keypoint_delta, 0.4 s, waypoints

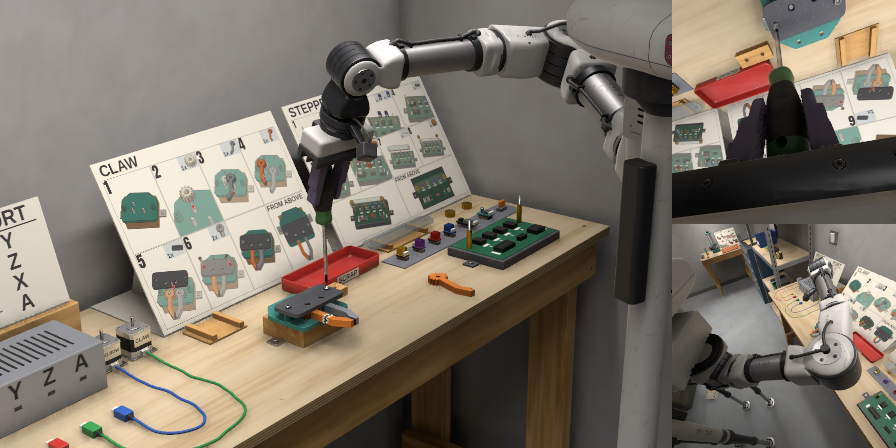R -35 569 1671, -22 94 25, -75 0 -67, 33. Camera 796, -1 35 94, 100 3 0

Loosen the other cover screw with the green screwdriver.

R501503499477500479525500522
